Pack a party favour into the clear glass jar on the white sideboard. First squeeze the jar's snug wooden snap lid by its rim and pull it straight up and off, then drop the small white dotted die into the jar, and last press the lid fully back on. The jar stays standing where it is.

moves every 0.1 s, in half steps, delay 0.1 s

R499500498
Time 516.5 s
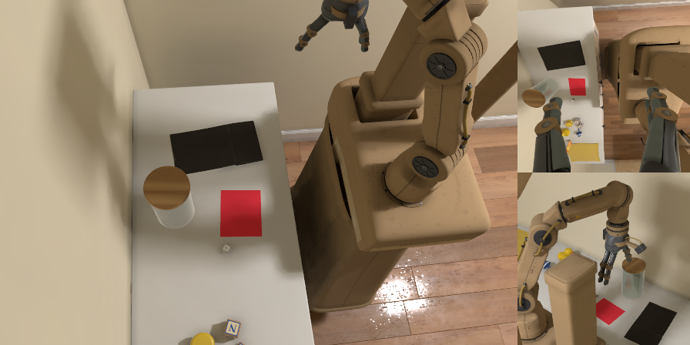C566 R544652385500600500599500511106t500437622i510562623m490562623e580619353

Rt500497499i500503499m500503499
Rt500489494i500512494m500512494
Rt500479486i500522486m500522486
R500500496t500475480i500526480m500526480
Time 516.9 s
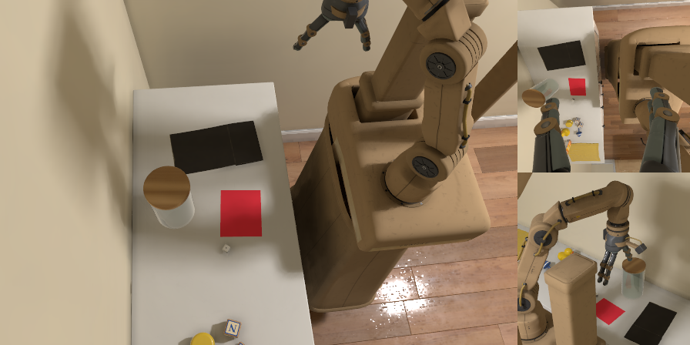C566 R544652385500600500599500512106t500427617i510573618m490573618e580619353

Rt500480482i500521482m500521482
hold
Ri500505495m500505495
hold
hold
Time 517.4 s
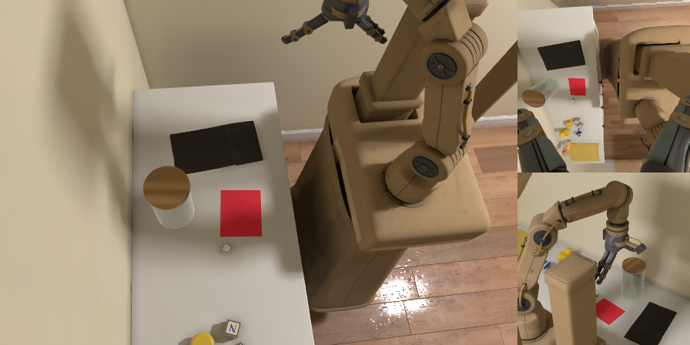C566 R544652385500600500599500512106t500407600i510593602m490593602e580619353

R496500498500498500500
R493504500502488499500
R487510501503472498500
R479518503505454497500
R468524505507438496500
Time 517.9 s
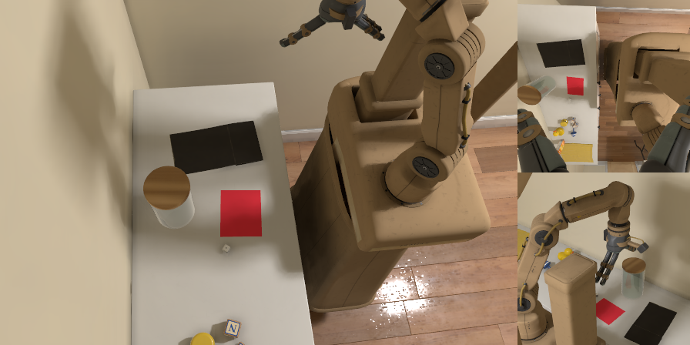C566 R542654386501600501596499527106t500407600i510593601m490593601e578619353

R457528506509420495500
R445536504510404494500
R436542500512390493500
R425546495514378492500
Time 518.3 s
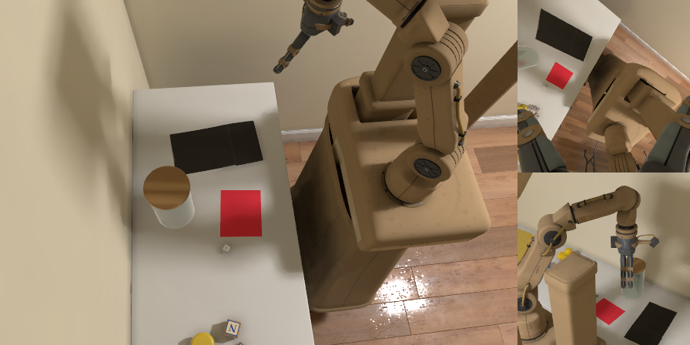C566 R532661388503600509559491580106t500407600i510593601m490593601e572622354

R416550486515368489500
R405556476515360489500
R398560464517356490500
R398562450520352491500
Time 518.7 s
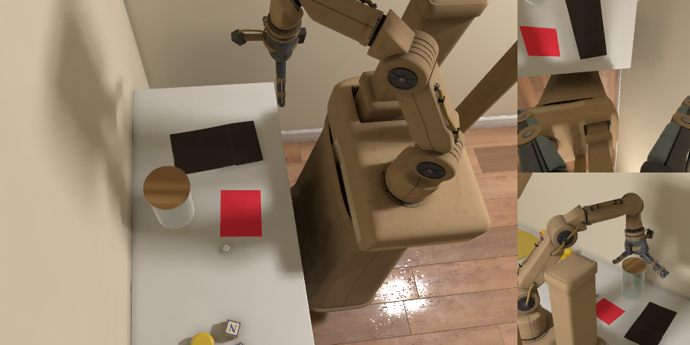C566 R513673384496598520461480590106t500407600i510593601m490593601e562627351

R400562438522352490500
R403562427523354491500
R408562417526358492500
R416560410527366494500
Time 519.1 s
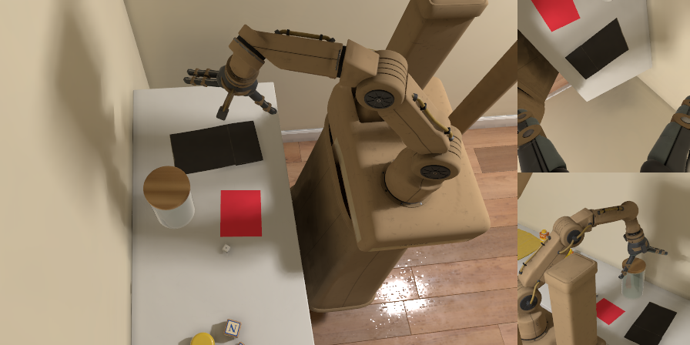C566 R491688370480595524402479500106t500407600i510593601m490593601e554634345

R426556404529376497500
R439552406528386500500
R451546411526398501500
R461540416523412503500
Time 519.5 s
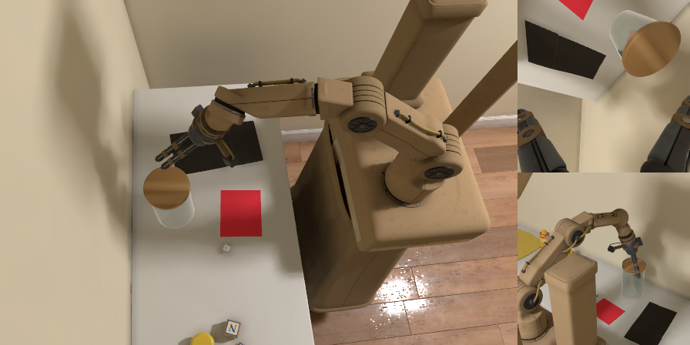C566 R475700350464591518442493419106t500407600i510593601m490593601e548640338

R471534426521426504500
R480526442516440504500
R487518457511458503500
R493510472506476503500
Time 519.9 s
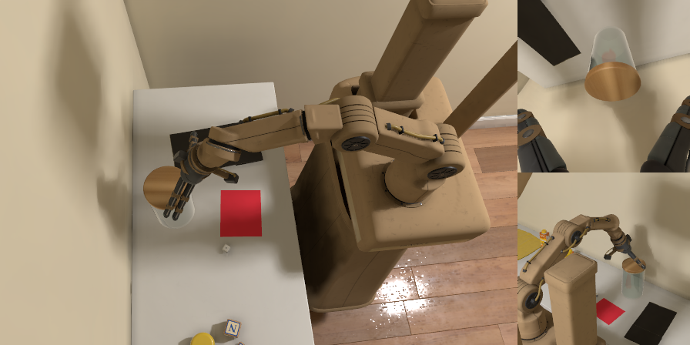C566 R469707336455589510490506401106t500407600i510593601m490593601e546644334

R497504488504488502500
R500500496
hold
hold
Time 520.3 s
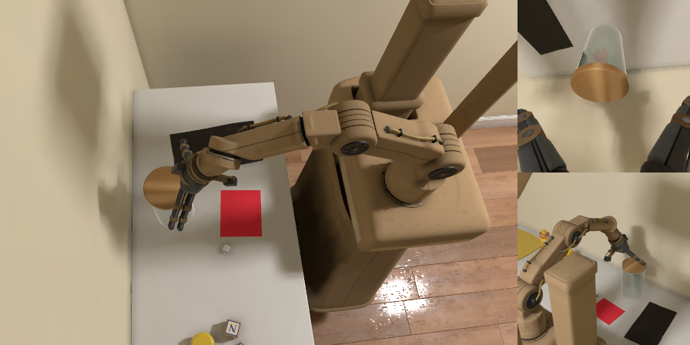C566 R468708333453588508498509400106t500407600i510593601m490593601e546644333

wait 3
R501500497
hold
hold
R494514501t500501501i500499501m500499501
R486528504500502500500t500506506i500493507m500493507
R482536506t500511510i500487510m500487510
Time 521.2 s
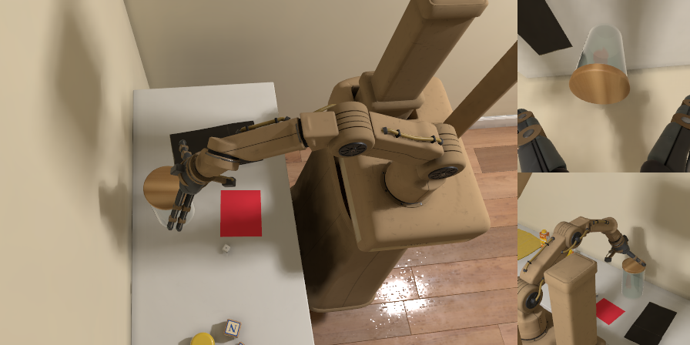C566 R467711334453588509498509400106t500409602i510591604m490591604e545647333

R482538506i500487510m500487510
R484534505i500488508m500488508
R486526504i500490507m500490507
R492514502t500493493i500496503m500496503
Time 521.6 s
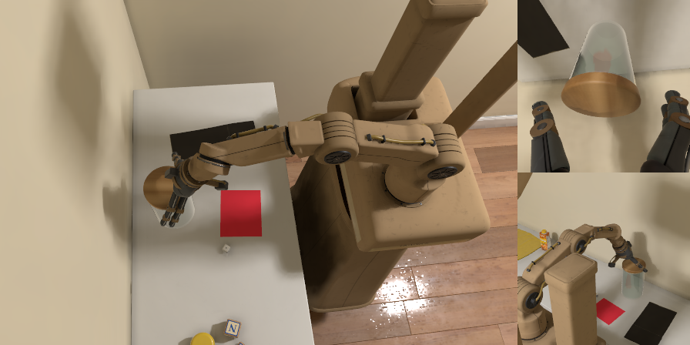C566 R463719335453588509497509400106t500420612i510576615m490576615e541656334

Rt500488489i500495503m500495503
Rt500508505i500491505m500491505
Rt500500499i500497502m500498502
Rt500506504
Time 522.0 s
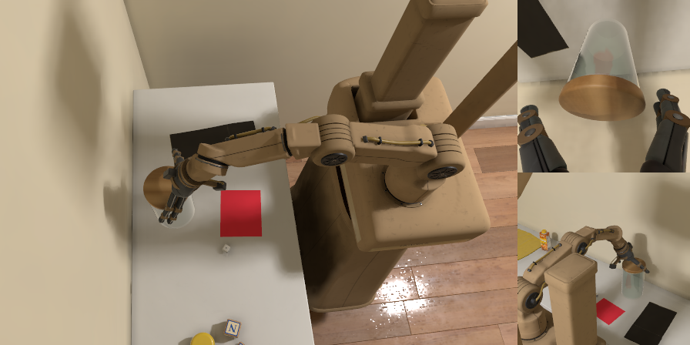C566 R463719336453588509497509400106t500419610i510569619m490570619e541656334

Rt500505504i500502499m500502499
Rt500504504i500501500m500499500
Rt500504504i500495503m500493504
Rt500506504i500495503m500494503
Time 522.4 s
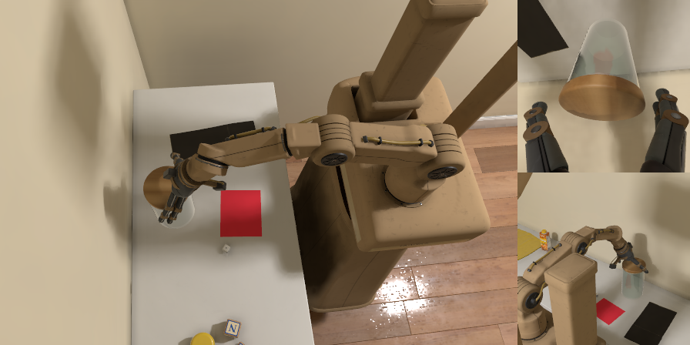C566 R463719336453588509497509400106t500422613i510570619m490570619e541656334

Rt500508505i500494503m500495503
Rt500508505i500495503m500495503
Ri500495502m500496502
Rt500505503i500495501m500495501
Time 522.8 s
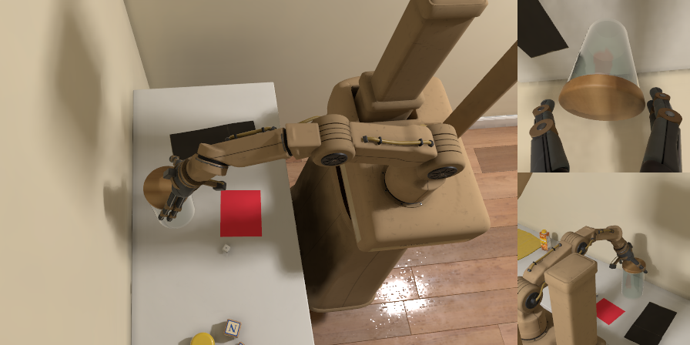C566 R463719336453588509497509400106t500430619i510564622m490564623e541656334

Rt500505503i500495501m500494501
Rt500505503i500494500m500495500
Rt500506502i500495500m500495500
Rt500506501i500495500m500496500
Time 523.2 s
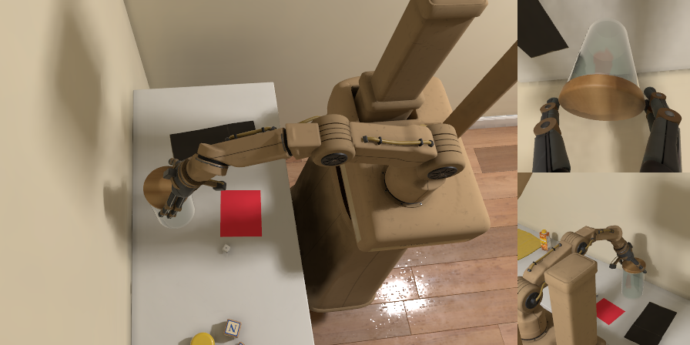C566 R463719336453588509497509400106t500436622i510556623m490557623e541656334

Rt500505501i500495500m500496500
Rt500505500i500495500m500496500
Rt500499500i500495500m500501500
Rt500507502i500496501m500496501
Rt500521504i500486502m500485502
Rt500536504i500476502m500474502
Rt500538502i500472500m500471501
Rt500538501i500470500m500470501
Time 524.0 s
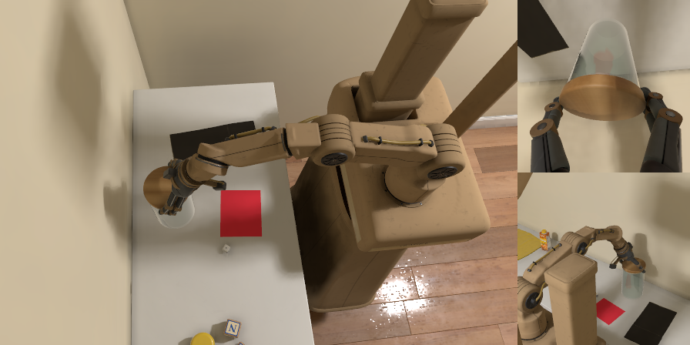C566 R463719336453588509497508400095t500442623i510551623m490553624e541656334

Rm500469500
hold
R501498497
hold
R501498497500500504500
R501498497501500509500
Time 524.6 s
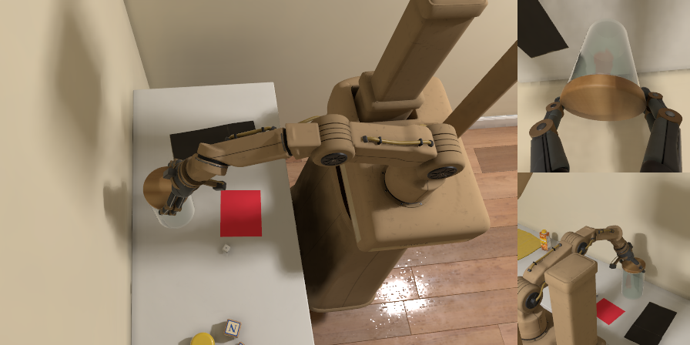C566 R463719335452587509497508400095t500443623i510551623m490553623e541655334

R502496499500500512500
R503494498500500512500
R503496498500502512500
R502496499501500513500
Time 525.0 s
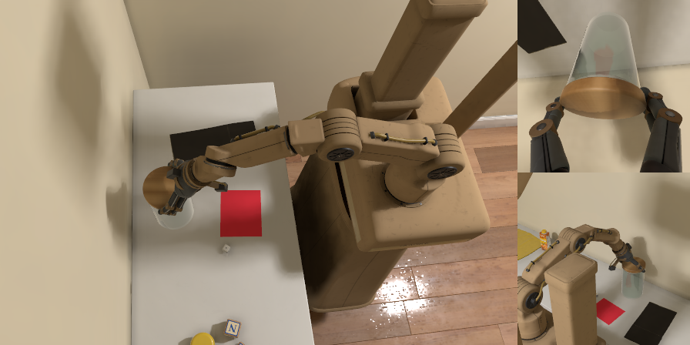C566 R463719336445583509496508400095t500443623i510551623m490553623e543650334

R503496498499500510500
R502496496
hold
hold
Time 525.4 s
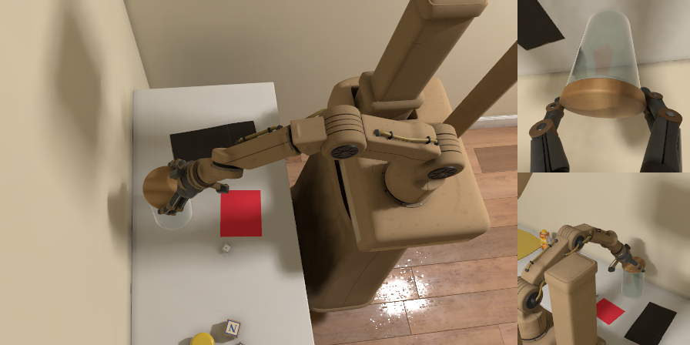C566 R463719335442581509495507400095t500443623i510551623m490553623e544649334

Rt500532502i500473500m500472501
R502498499t500515503i500488502m500487502
Rt500499500i500501500m500501500
Rm500501500
Rt500499500i500501500m500501500
Rt500499500i500501500m500501500
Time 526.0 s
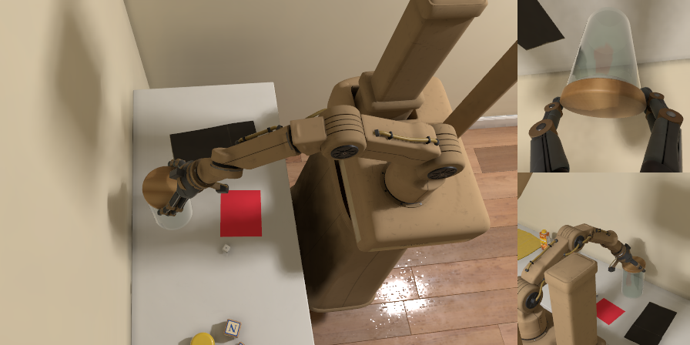C566 R463719335441581509495507400100t500440622i510554623m490556623e544649334

Rt500497500i500503500m500503500
Rt500492498i500511499m500510499
Rt500491497i500514497m500511497
Rm500508497
